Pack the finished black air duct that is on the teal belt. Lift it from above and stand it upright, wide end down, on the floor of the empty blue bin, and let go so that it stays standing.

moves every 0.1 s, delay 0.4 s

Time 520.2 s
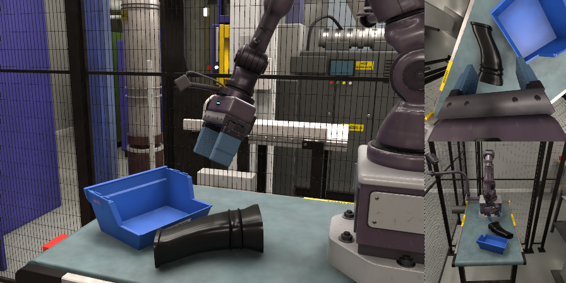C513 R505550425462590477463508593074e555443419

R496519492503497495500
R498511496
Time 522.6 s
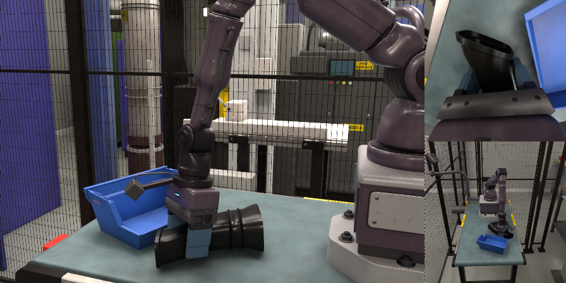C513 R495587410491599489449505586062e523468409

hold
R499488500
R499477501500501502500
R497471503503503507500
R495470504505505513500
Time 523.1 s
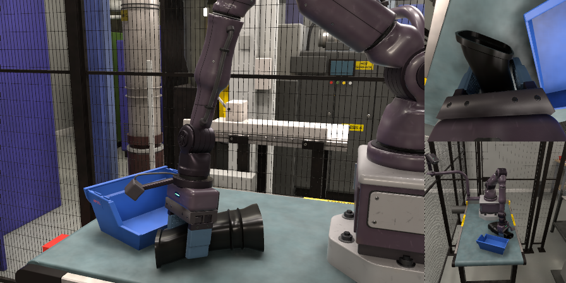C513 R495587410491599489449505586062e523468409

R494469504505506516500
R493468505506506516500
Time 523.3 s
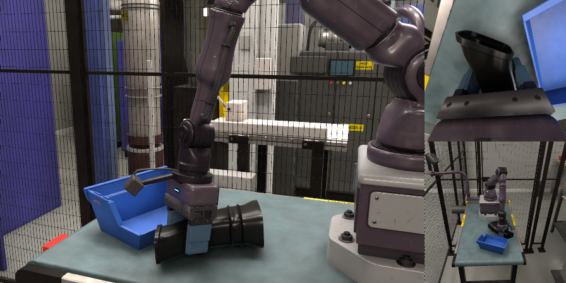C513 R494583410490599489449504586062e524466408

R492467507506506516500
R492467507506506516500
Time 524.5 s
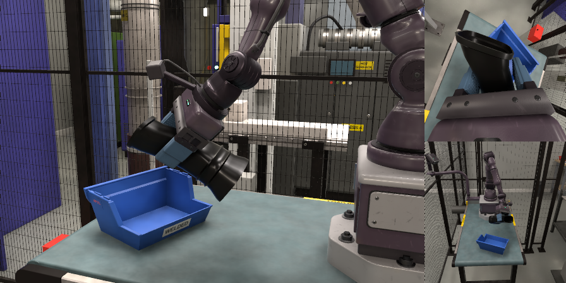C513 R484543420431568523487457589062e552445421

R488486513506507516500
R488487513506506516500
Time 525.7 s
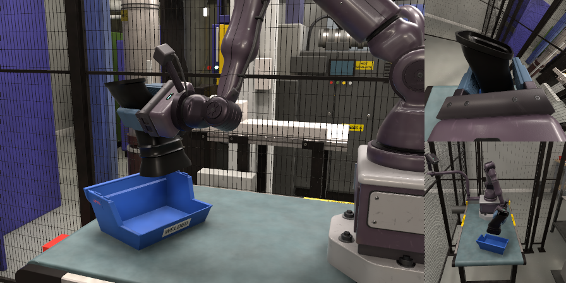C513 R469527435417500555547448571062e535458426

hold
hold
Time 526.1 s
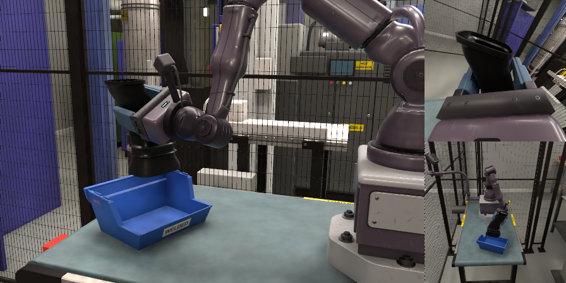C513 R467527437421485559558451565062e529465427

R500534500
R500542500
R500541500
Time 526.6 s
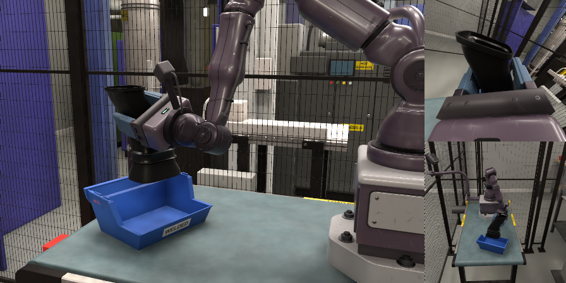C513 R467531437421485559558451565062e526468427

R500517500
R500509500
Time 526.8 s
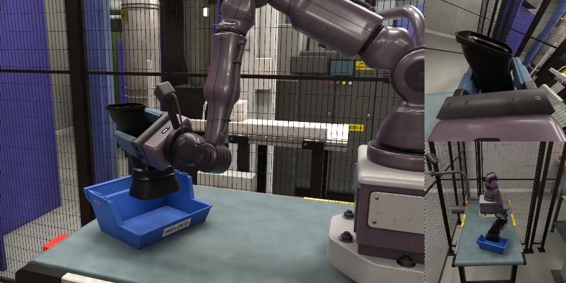C513 R467541437421485559558451565062e521477427

hold
hold
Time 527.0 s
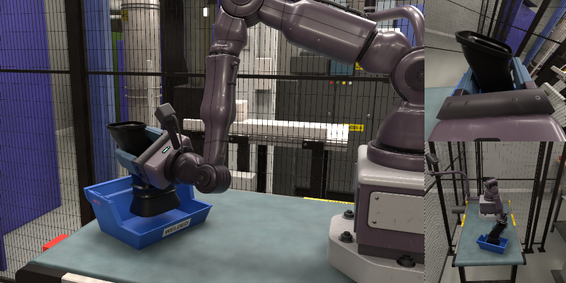C513 R467548437421485559558451565062e518484428

hold
R500500500
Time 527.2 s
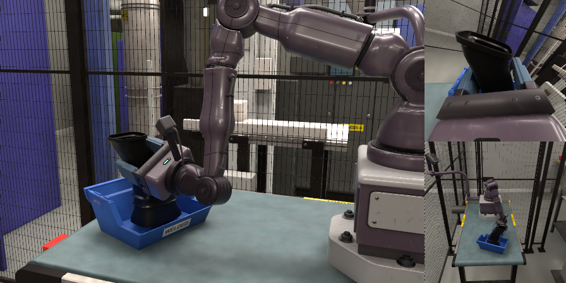C513 R467553437421485559558451565062e517488428

R500502500
R500503500
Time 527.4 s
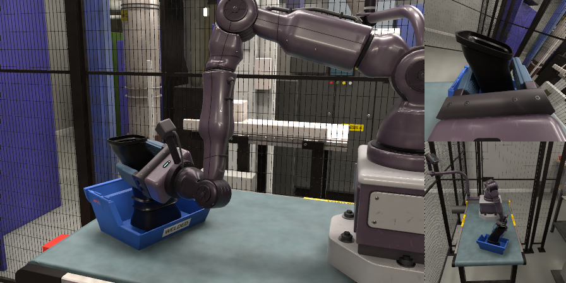C513 R468553437421485559558451565062e516489428

R500503500
R500503500
R500503500
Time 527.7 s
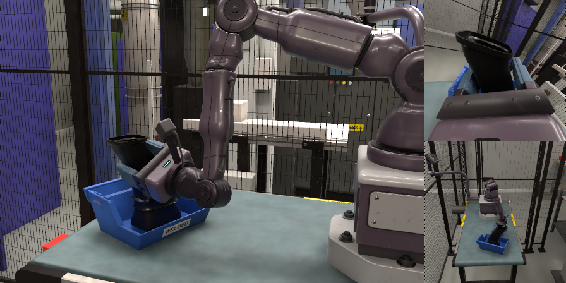C513 R468553437421485559558451565062e517488428

R500503500
R500504500
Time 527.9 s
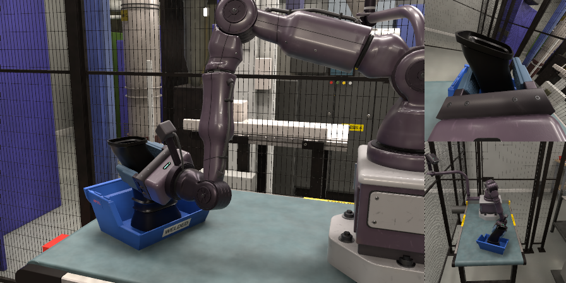C513 R468554437421485559558451565062e516489428

R500505500
R500500500
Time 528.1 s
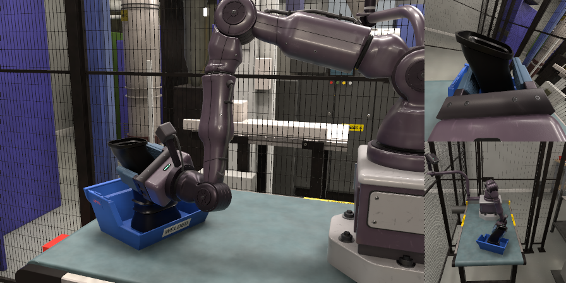C513 R468555437421485559558451565062e516490428

hold
hold
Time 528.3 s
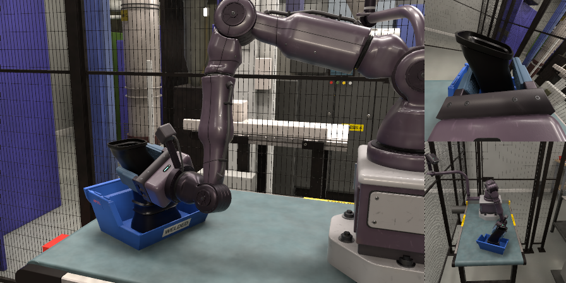C513 R467555437421485559558451565062e516490428

hold
hold
hold
R500500501500500500532
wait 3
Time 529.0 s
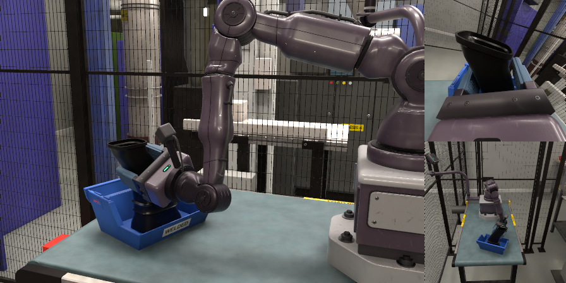C513 R467555437421485559558451565061e516490428

hold
hold
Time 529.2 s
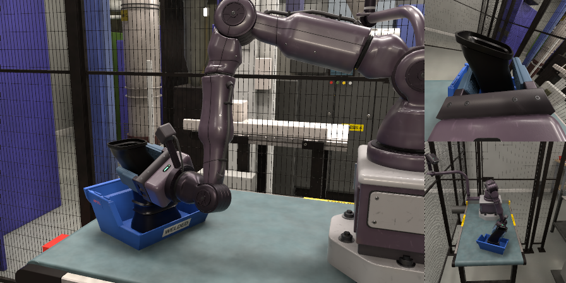C513 R467555437421485559558451565072e516490428

R504500497
R511501491
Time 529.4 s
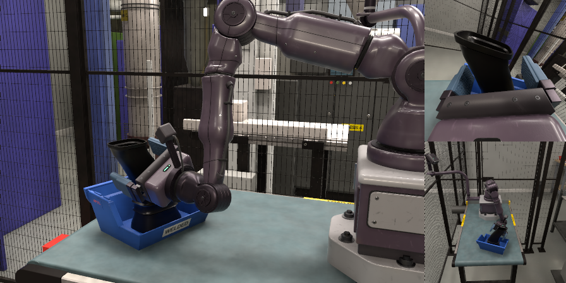C513 R467555437421485559558451565093e516490428

R520502483
R529503475e495504486
R533502470e491498457
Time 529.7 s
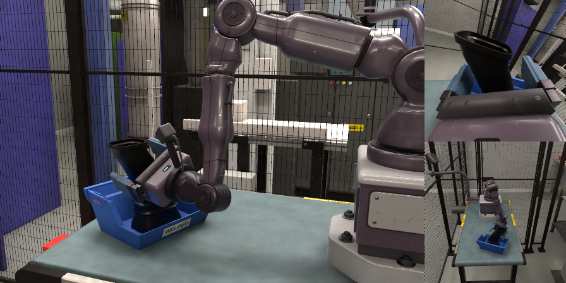C513 R468555437421485559558451565093e516490428

R533497468e493490432
R528491469500500501500e500487434
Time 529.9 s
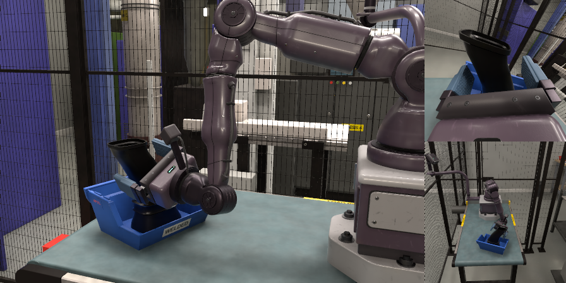C513 R471555434421485559558451565093e516490428

R517487476e506485454
R507487485e507486473
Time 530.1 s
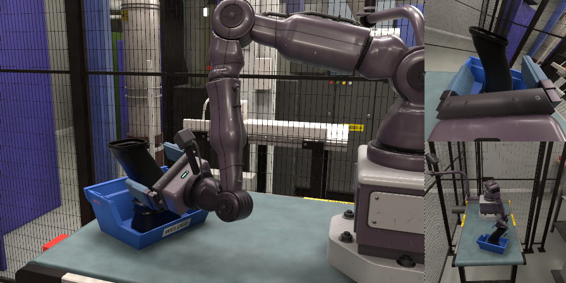C513 R478556428421486559558451565093e515491425

R502492493
R500498498
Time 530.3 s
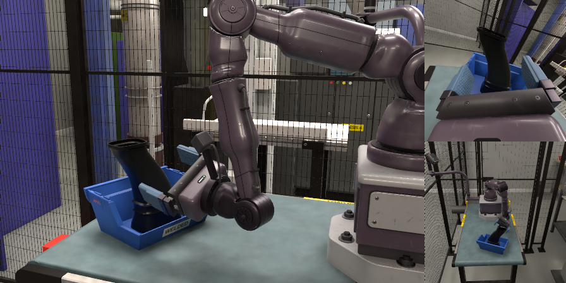C513 R483556423420486559557451565093e513490411

hold
hold
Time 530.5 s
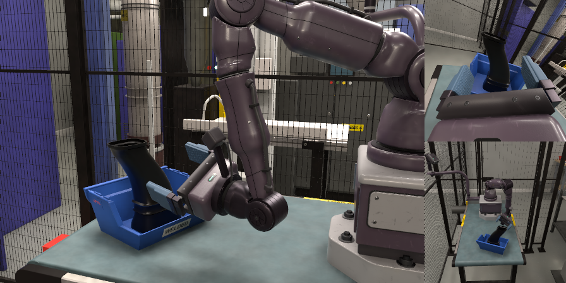C513 R488552417420485559557451566093e514487400

hold
hold
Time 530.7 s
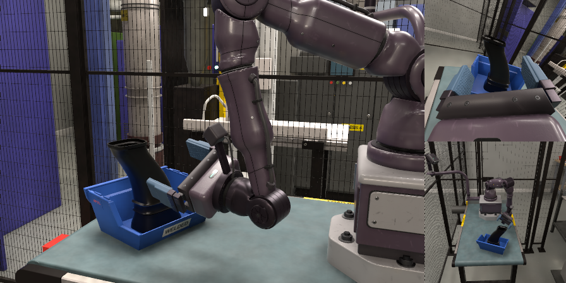C513 R488551416421485559558451565093e515484397

hold
hold
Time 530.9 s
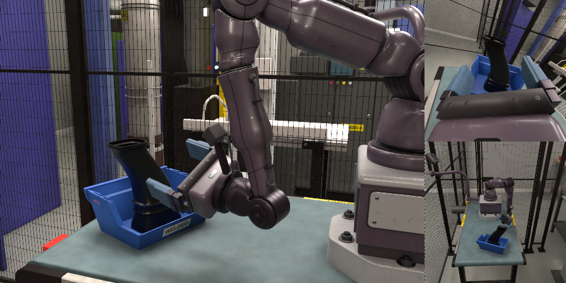C513 R488551416421485559558451565093e515484397

hold
hold
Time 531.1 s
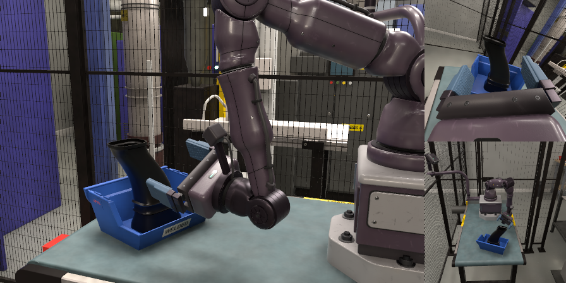C513 R488551416421485559558451565093e515484397

hold
hold
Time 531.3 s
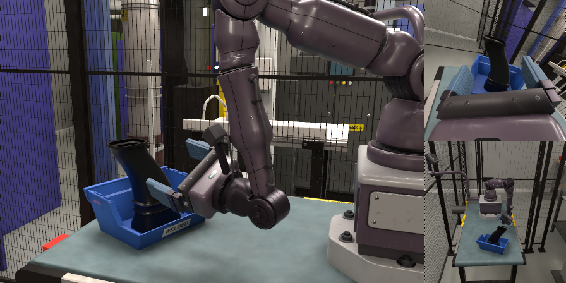C513 R488551416421485559558451565093e515484397

hold
hold
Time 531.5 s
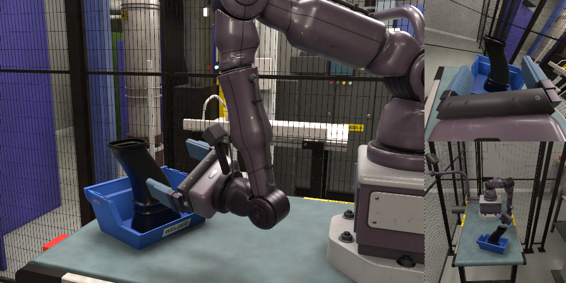C513 R488551416421485559558451565093e515484397

done
